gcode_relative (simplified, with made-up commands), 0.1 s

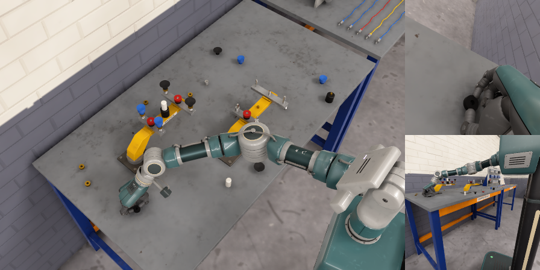R 699 57 862, 0 1 -100, 50 86 1, 9, tips 18 29 106, 18 63 107, 6 43 72, -10 40 63, -21 39 57. Base. Camera 204 488 2155, 27 -51 -82, -89 -45 -2

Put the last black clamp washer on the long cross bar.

G91 G1 X-5.3 Y-12.9 Z9.8 A0.0 B0.0 C0.5 S0.0
M100 (thumb) -0.5 1.3 0.0
M100 (index) -0.1 -1.0 -0.1
M100 (middle) 0.0 0.0 -1.0
M100 (ring) 0.0 -0.1 -1.0
